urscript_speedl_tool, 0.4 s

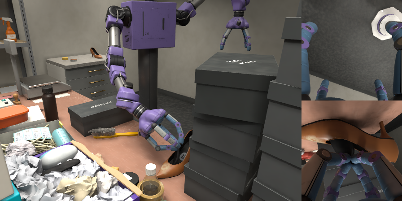R 105 450 726, 75 52 -41, 64 -73 25, 11, tips 0 -16 175, 12 -1 175, 2 14 174, -11 -3 174. L 544 157 1437, 0 100 0, -89 0 -46, 195, tips 0 110 179, 110 0 179, 0 -110 179, -110 0 179. Camera 1297, 0 35 94, 100 0 0

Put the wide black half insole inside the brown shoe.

speedl(in_tool([0.016, -0.004, -0.006, -0.11, 0.18, -0.41]), a=5) # right
rq_move(255) # right
set_thumb([0.000, 0.000, 0.000]) # right
set_index([0.000, 0.000, 0.000]) # right
set_middle([0.000, 0.000, 0.000]) # right
set_ring([0.000, 0.000, 0.000]) # right
speedl(in_tool([0.000, 0.000, 0.000, 0.00, 0.00, 0.00]), a=5) # left
rq_move(0) # left
set_thumb([0.000, 0.000, 0.000]) # left
set_index([0.000, 0.000, 0.000]) # left
set_middle([0.000, 0.000, 0.000]) # left
set_ring([0.000, 0.000, 0.000]) # left
